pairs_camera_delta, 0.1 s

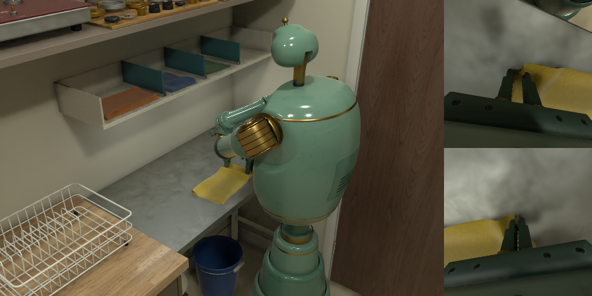R 25 73 2043, 5 92 40, 53 -37 77, 4. L 122 100 2001, -11 87 49, -53 37 -77, 17. Base. Camera 1919, -1 -88 -48

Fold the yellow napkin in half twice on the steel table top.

R: position x=+0 y=+0 z=+0 grip=-2 | L: position x=-2 y=+1 z=-1 rotation rx=-0.5 ry=+0.0 rz=+0.1 grip=-1
